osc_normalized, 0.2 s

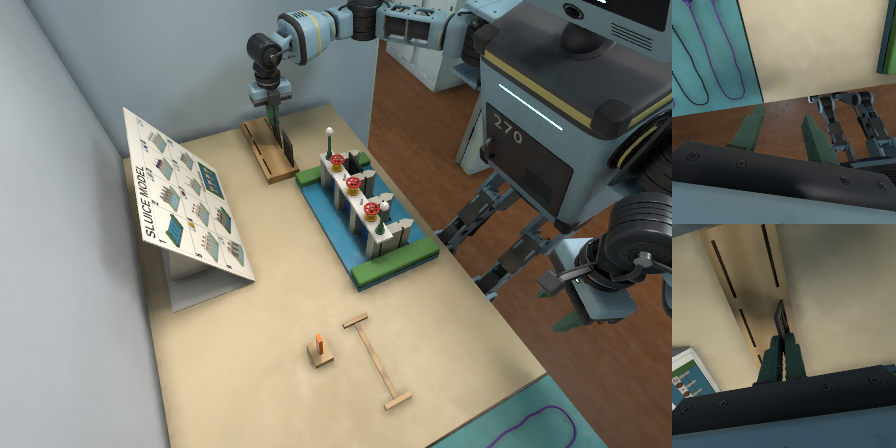R 555 -499 107, 1 0 -100, -100 1 -1, 6. L 363 328 232, -1 0 -100, -39 -92 1, 48. Base. Camera 789 382 757, -28 -54 -79, -90 44 1

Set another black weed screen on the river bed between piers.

[0.000, 0.000, 0.000, 0.000, 0.000, 0.000, 1.00, 0.000, 0.000, 0.000, 0.000, 0.000, 0.000, 0.12, 0.000, 0.000, 0.000]
